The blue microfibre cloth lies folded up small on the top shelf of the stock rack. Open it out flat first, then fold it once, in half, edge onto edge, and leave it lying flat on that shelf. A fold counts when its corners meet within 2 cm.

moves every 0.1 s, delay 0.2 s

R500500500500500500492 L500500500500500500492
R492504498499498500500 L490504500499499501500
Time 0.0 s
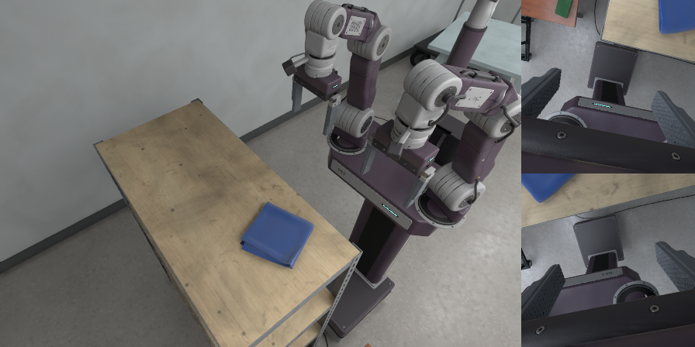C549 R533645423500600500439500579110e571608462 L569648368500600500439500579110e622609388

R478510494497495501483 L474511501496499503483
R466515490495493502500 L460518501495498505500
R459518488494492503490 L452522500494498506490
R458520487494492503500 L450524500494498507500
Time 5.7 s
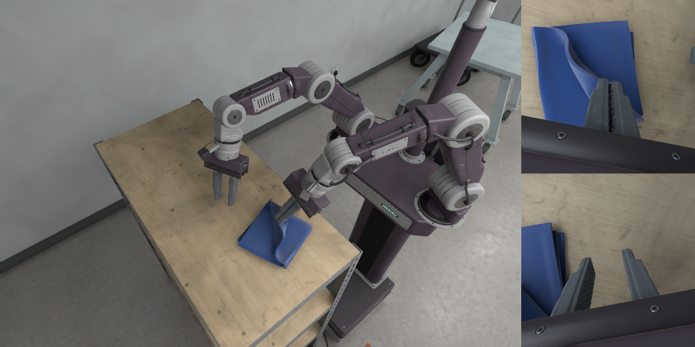C549 R474692385489596473412503547035e536628438 L514688373451587503446467578003e609613387

R524511466504504499500 L511500504504502502500
R520508472503504499500 L507500503
R516506479502503499500 L504499502501501500500
R509503490501501500500
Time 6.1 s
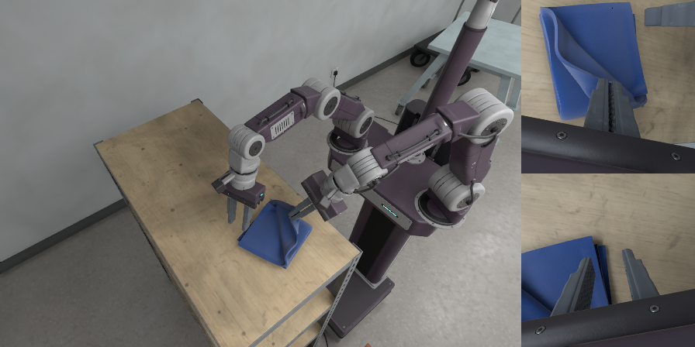C549 R484697370489597481415500553035e538635427 L520688374448585511450460577003e614611387

hold
R501498501
hold
L501500501
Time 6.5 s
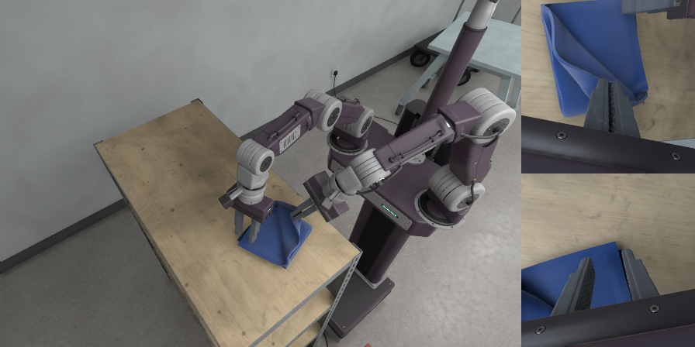C549 R487698365488598483416500554035e538637424 L521688375448585511451460577003e614611387

hold
hold
hold
L501500502
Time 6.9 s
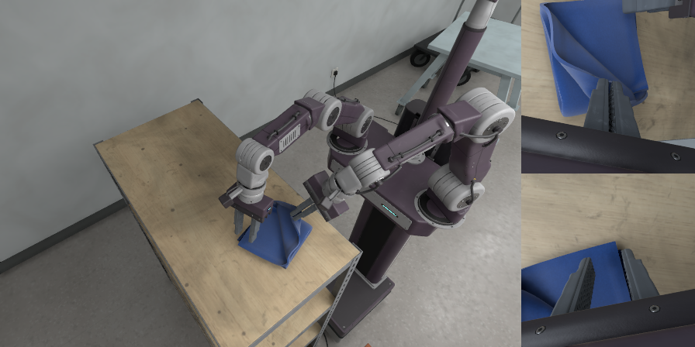C549 R487698365489598482416500554035e538637424 L521688375449585511451460577003e614611386

R501499502
hold
hold
R500501501
R498508501502500499500 L501499501501501501500
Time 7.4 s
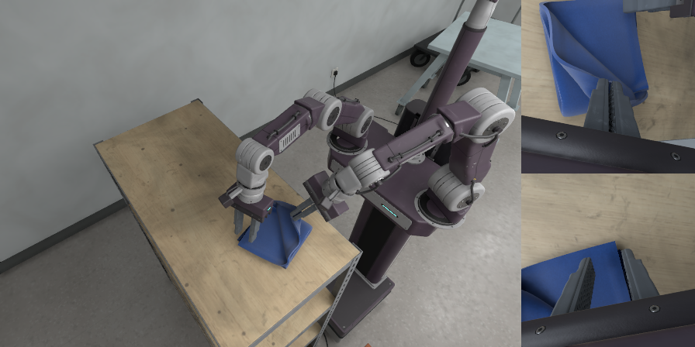C549 R487698366488598482416500554035e538636425 L521689375449585511451460577003e614611387

R496516502503500498500
R497518502 L500499500
R499515501
R501507501500500500500
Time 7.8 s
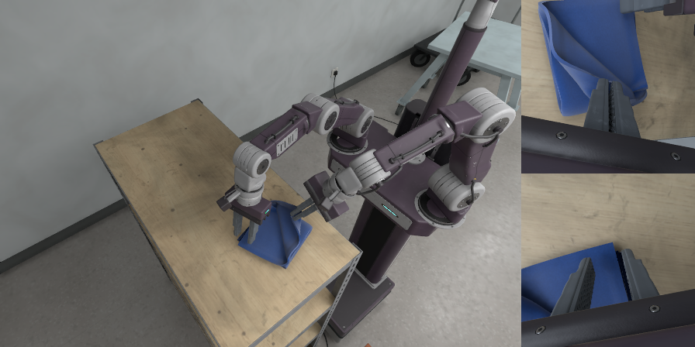C549 R486703366490598485416500554035e536641423 L521689375448585512452459577003e614611386

hold
hold
R501499501500500500465
hold
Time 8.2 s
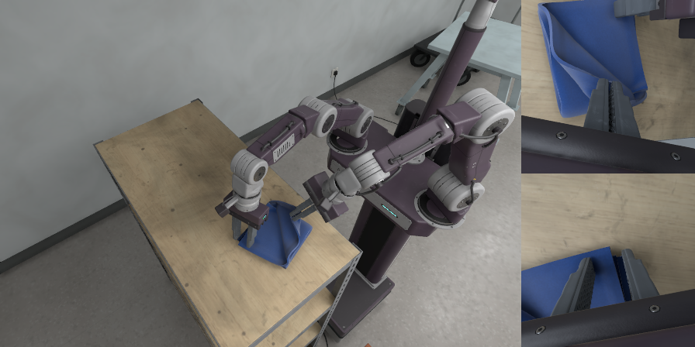C549 R485706366491598485416500554035e535641423 L521688375448585512452459577003e614611386

hold
hold
R502498501
R503493501499500501500
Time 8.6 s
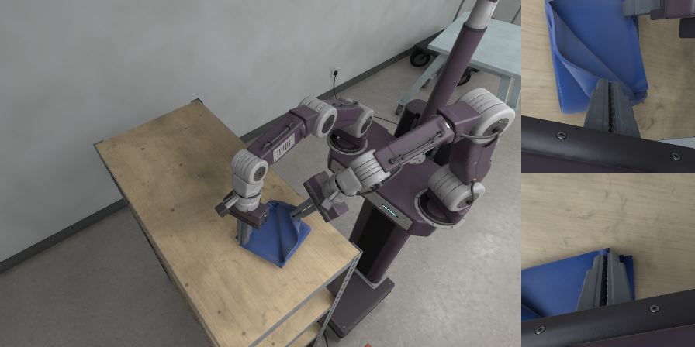C549 R485706366491598485416500554003e535641423 L521689375448585512452459577003e614611386

R504487501
R507478502499501501500
R509473503
R508480503500500500500
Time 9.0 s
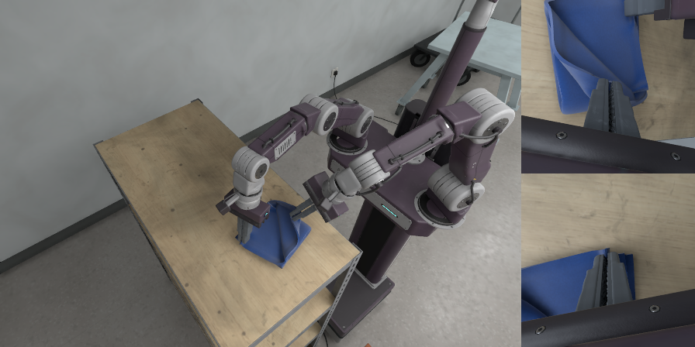C549 R486702366490598484416500554003e537638424 L521688375448585512452459577003e614611386

hold
hold
hold
hold
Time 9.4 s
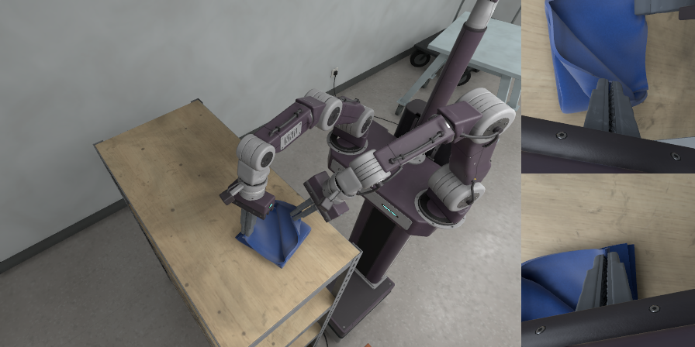C549 R488696367490598484416500555003e538637424 L521688375448585512452459577003e614611386

hold
R506482512498502501500 L509484500497500500500
R511465523497504503500 L516469499494500499500
R515456530497505504500 L520460500493501498500
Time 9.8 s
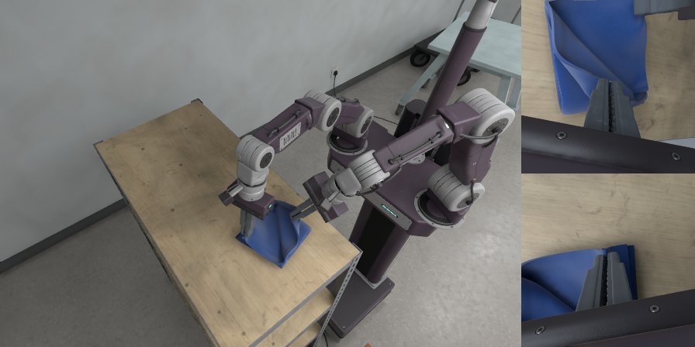C549 R488696367490598484416500555003e539634426 L521688375448585512452460578003e615611387

R516455533498505504500 L521459501492501498500
R514456532498505503500 L520460499492501498500
R512458532497505503500 L519461497492501498500
R512459532497505503500 L519462497492501497500
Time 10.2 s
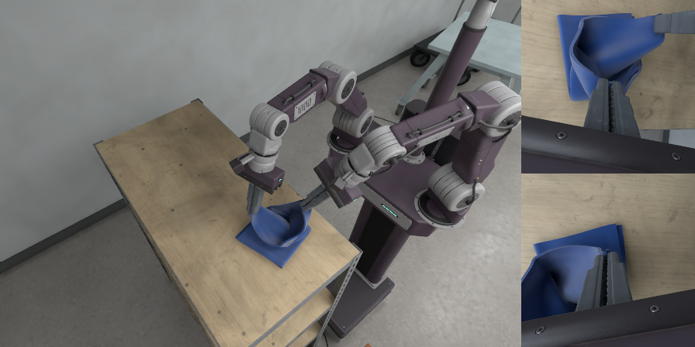C549 R494677379482596480420498560003e551619440 L529672374450586503452469582003e625608391

R514459533497506503500 L520462497491501497500
R515459534497506503500 L521463498491501498500
R516459535497506504500 L522463499491501498500
R516459536496506504500 L523464499491501497500
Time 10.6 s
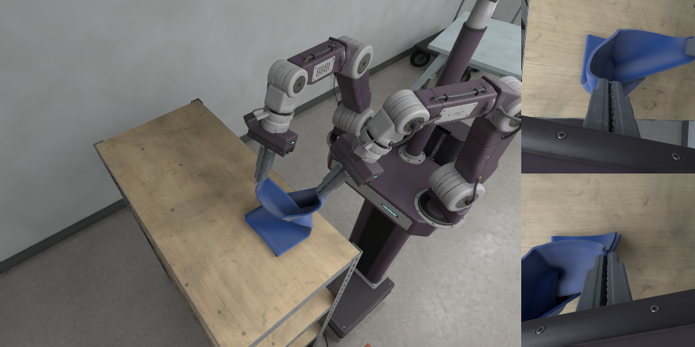C549 R499660392476594476425498566003e562611453 L537656373452588493452481586003e631608392

R515460536496506504500 L523465498491501497500
R515461536496506503500 L523466497491501497500
R515462536496506503500 L522467496490500496500
R514464536496506503500 L522468496490500496500
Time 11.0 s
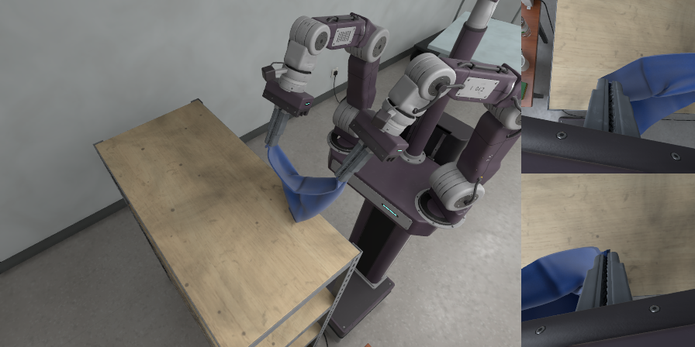C549 R506643407468591472431498572003e573608464 L546641372454587483453493588003e634608393

R513467534496506503500 L521471497491501497500
R512472529497505503500 L518476498493501497500
R509479522498504503500 L514482498494500497500
R504488512 L507490498496500498500
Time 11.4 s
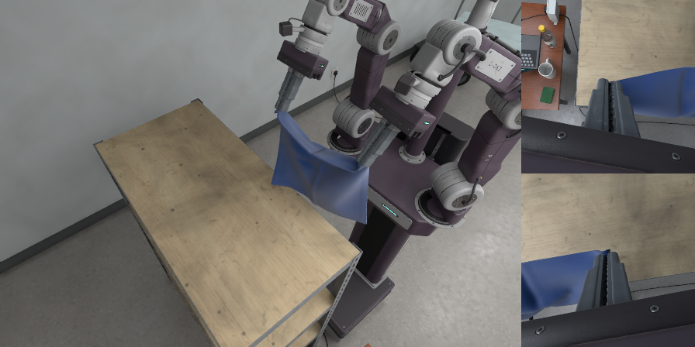C549 R513629422462587468437500578003e582608471 L555628371457586472454506588003e634608393

R500496504500501500500
R498499499 L499500498
hold
hold
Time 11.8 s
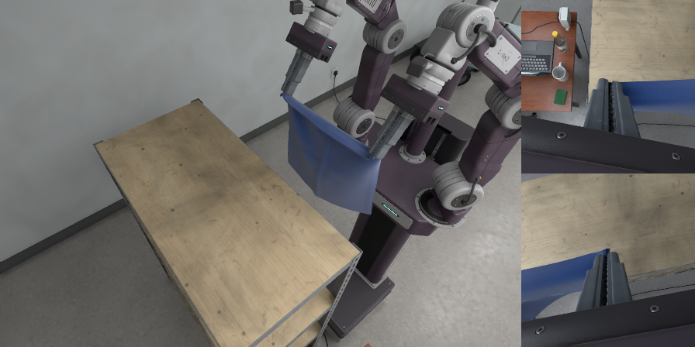C549 R515625426459586468439500579003e583608471 L558624371459586468454511588003e634608393

hold
hold
hold
hold
